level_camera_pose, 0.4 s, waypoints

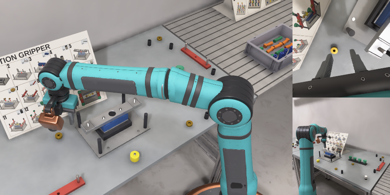R -258 935 786, 0 100 0, 98 0 -19, 44. Base. Camera 1031, 3 72 70, 100 -4 0
R435734447500600500598500481044 B500500500

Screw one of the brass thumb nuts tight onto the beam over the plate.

R428747445500600499600500494044
